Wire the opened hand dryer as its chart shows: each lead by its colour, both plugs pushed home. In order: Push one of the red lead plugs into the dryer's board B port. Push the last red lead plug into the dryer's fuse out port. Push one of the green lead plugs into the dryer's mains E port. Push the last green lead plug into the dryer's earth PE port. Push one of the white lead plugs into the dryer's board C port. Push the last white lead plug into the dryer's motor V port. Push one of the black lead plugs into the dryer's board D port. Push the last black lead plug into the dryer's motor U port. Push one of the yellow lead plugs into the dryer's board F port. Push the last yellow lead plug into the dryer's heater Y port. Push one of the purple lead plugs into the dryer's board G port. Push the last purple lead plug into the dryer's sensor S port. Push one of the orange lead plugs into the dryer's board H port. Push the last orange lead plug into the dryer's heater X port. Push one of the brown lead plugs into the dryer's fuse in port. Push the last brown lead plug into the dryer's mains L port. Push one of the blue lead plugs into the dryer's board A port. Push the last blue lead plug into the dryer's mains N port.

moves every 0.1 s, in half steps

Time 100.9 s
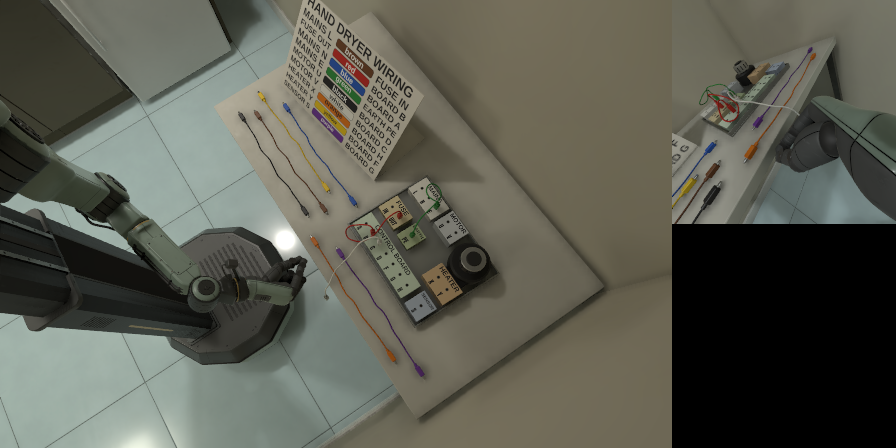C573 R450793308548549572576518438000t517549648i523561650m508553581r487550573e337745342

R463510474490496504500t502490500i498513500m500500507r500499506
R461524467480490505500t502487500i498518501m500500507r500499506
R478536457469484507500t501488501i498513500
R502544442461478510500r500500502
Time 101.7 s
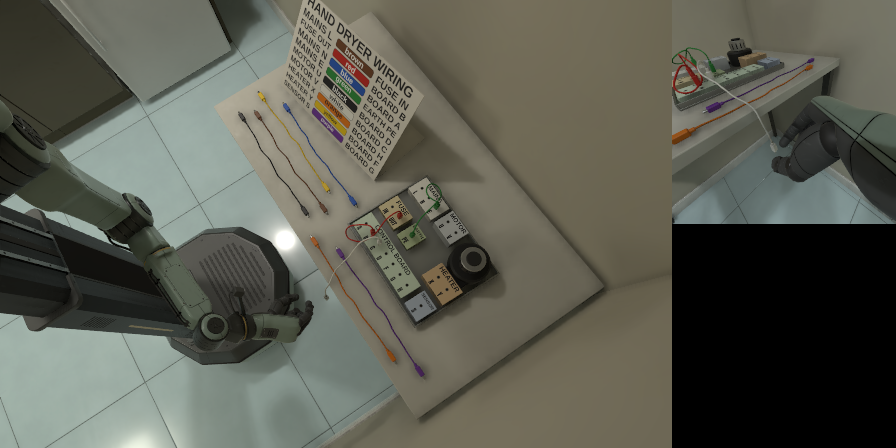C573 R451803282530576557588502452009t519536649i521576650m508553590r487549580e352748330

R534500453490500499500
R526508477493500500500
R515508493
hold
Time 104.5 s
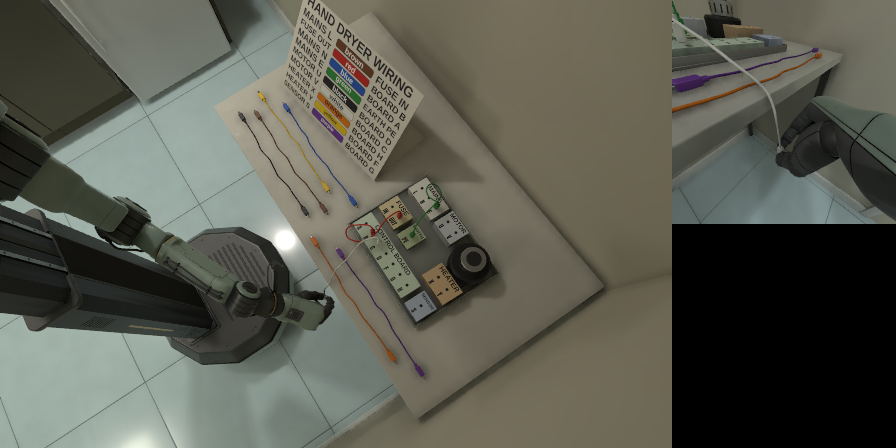C573 R464817289531588536579497439000t516546648i522569650m508553582r487549573e351748328

hold
Rm500500496r500501497
R500496500
R500480500498500501500t509531486m500501497r500501497
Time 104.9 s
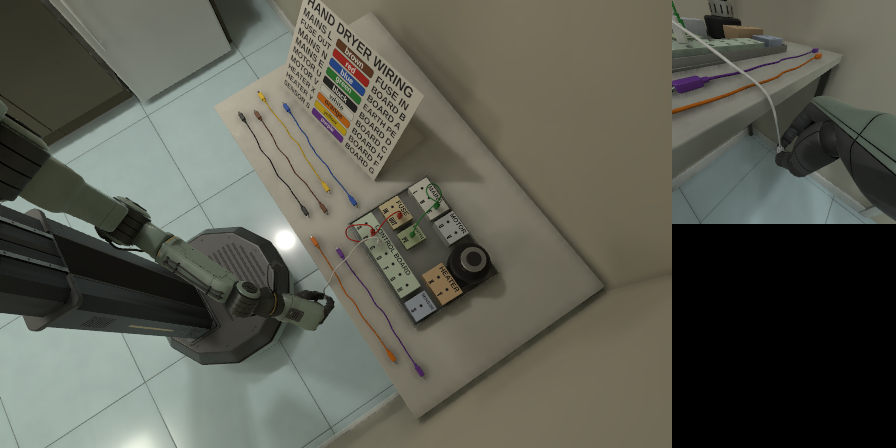C573 R464817289531588536579497439000t516546648i522569650m508553578r487550570e351748328

R499464494496502500500
R499454475486506504500t510531486m500501498r499501498
R502448457477510505500
R512430448475512501500
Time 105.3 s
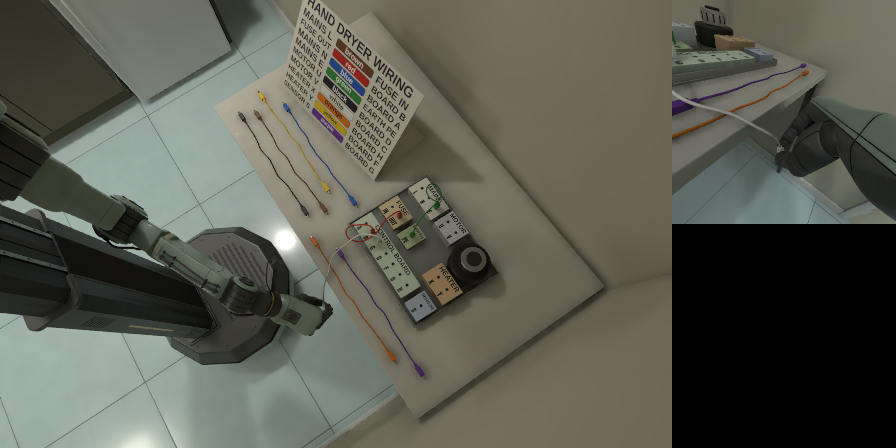C573 R464806282531592523576491435000t517546648i522569650m508554576r486551568e349748329

R525412449476512499500
R538396458480512494500
R547390469483510492500
R561392488489510490500
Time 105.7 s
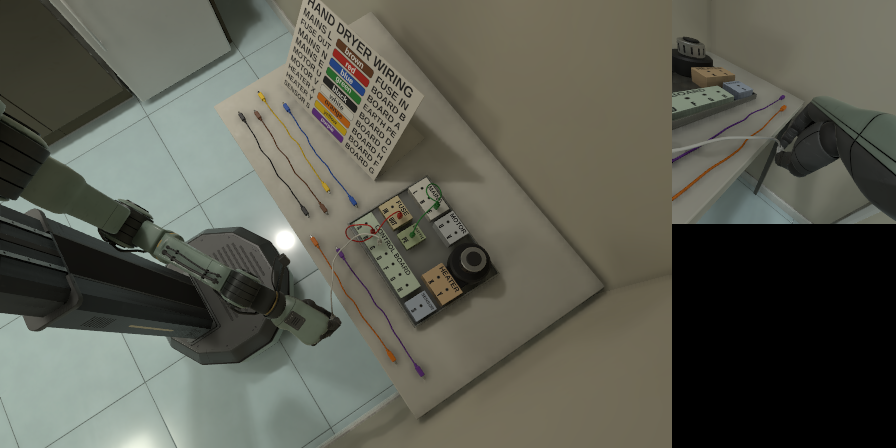C573 R473783273537593507569478431000t517546648i522569650m508554576r486551567e353748326

R576400505494512490500t510531486r500501500
R591418519499512491500
R606434527503512493500
R614446529504512495500
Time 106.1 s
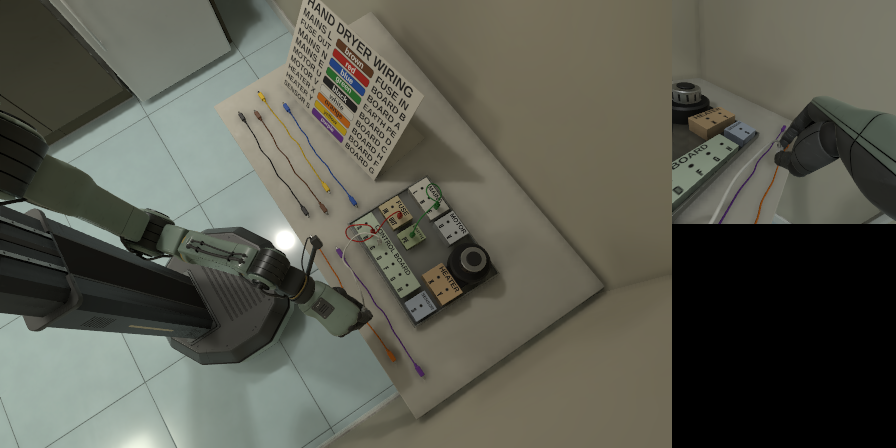C573 R495766277543590503561474425000t518546648i522569650m508554575r486552567e368748320

R617450529507512496500
R614452533507512496500
R610454538508512498500
R604462551511510498500t510531486i505470486
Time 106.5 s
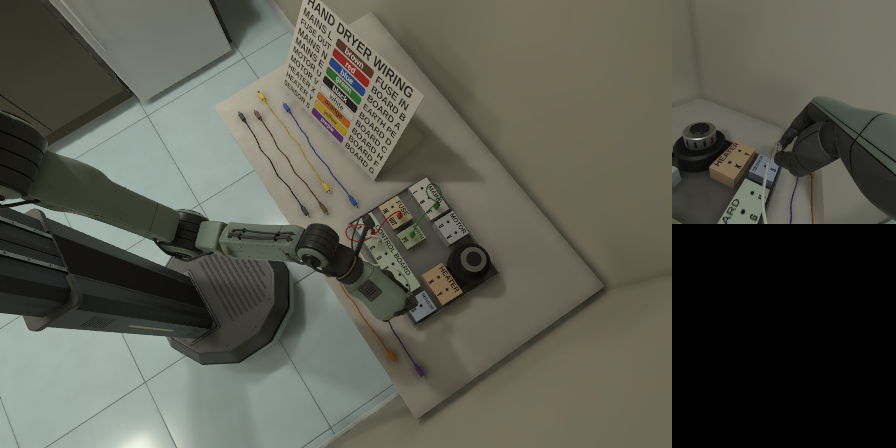C573 R520756284545589504553477418000t519545648i522569650m508554575r486552567e392742318

R599470566512508497500
R591482580514504496500
R584494591517500497500
R572506599521498499500
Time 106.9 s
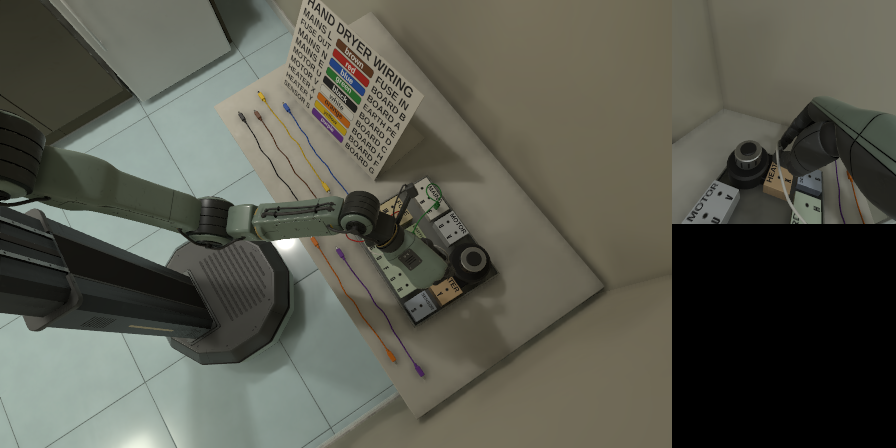C573 R540753303547587514550487415000t521545648i522569650m508554575r486552567e411733321

R562516601521498499500
R547528591519498500500t502532486i505469485
R534540578514498501500
R521548553510498501500
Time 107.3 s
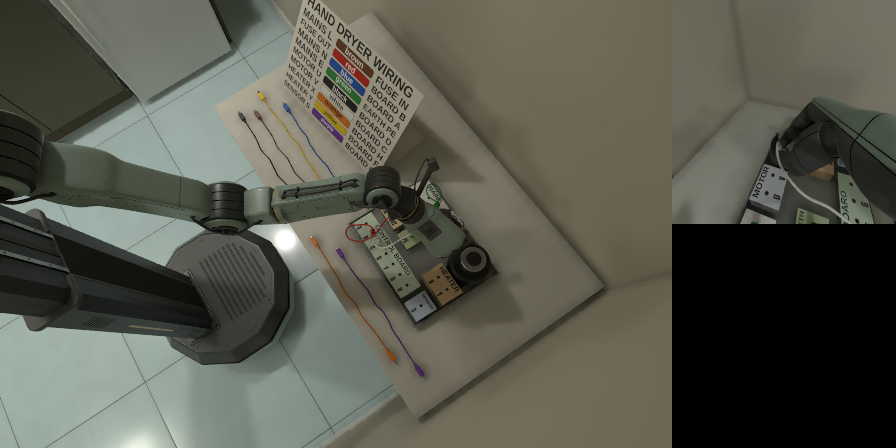C573 R550760322546585525551498414000t518546648i523569650m508554575r486552567e420726327

R509552530507498500500
R502548511
R496540500
R494522499
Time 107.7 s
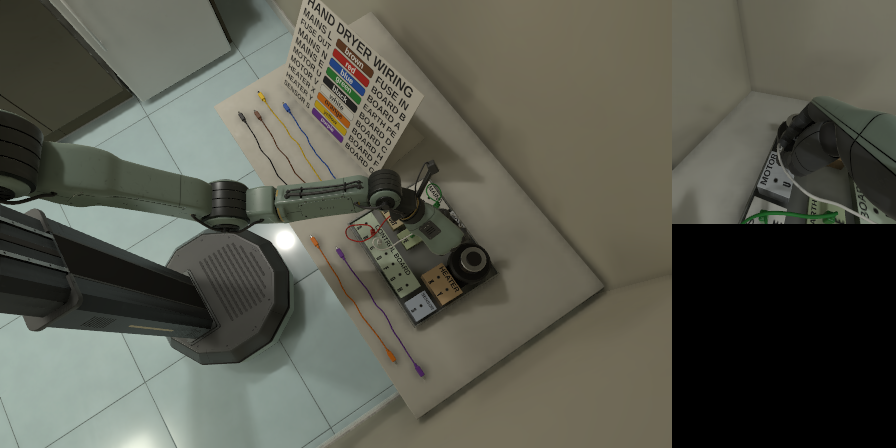C573 R551769325546585527552500414000t515547647i523569650m508554575r486552567e421726328

R497508499
hold
hold
R500500500503500501500
R501502497510500505500
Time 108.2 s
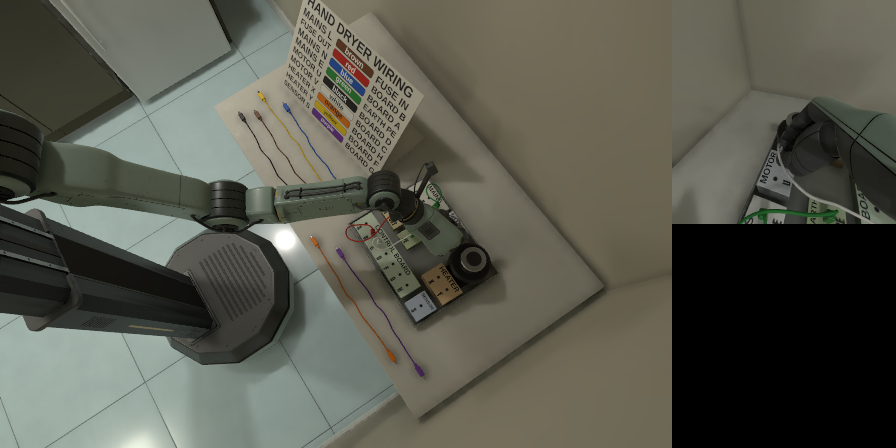C573 R551770325546585528552500414000t515547647i523569650m508554575r486552567e421726328

R500504493516500511500
R500508493512500509500
R501512497
R500510500
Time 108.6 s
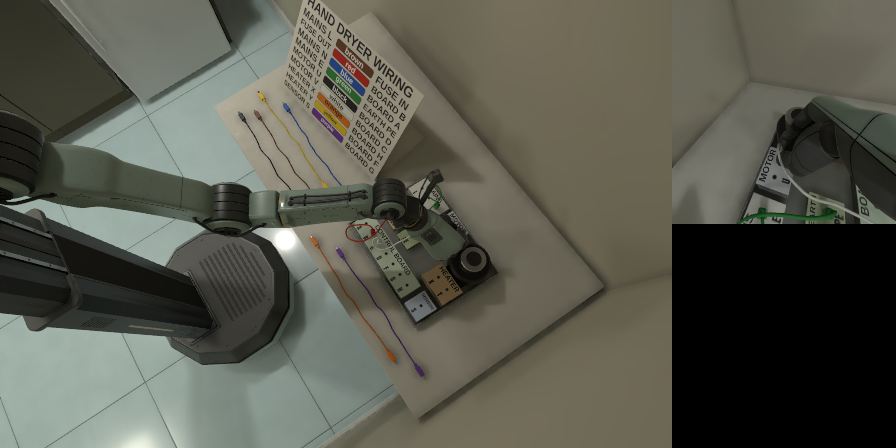C573 R551771324541584535551510415000t515547647i523569650m508554575r486552567e423724326

R498508501
R497512499
R500514500
R500516500
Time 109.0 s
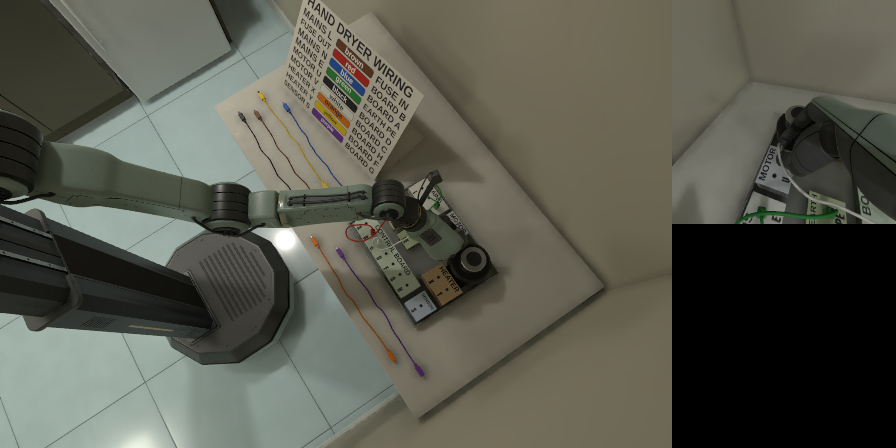C573 R550772324542584535551510415000t515547647i523569650m508554575r486552567e423724326

R500518500
R498522501
R498526501
R498528501
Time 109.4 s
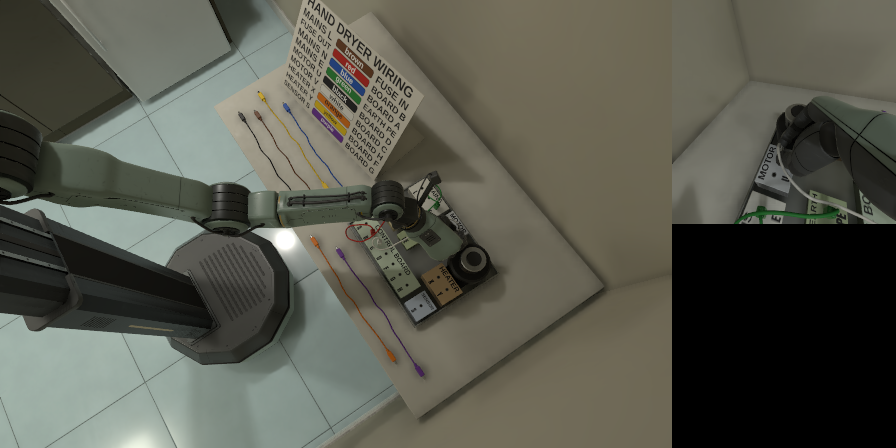C573 R550774324542584535551510415000t516546647i524569650m508554575r486552567e423724326

R500526500
R502502499
R500502500
R503504501500500500500
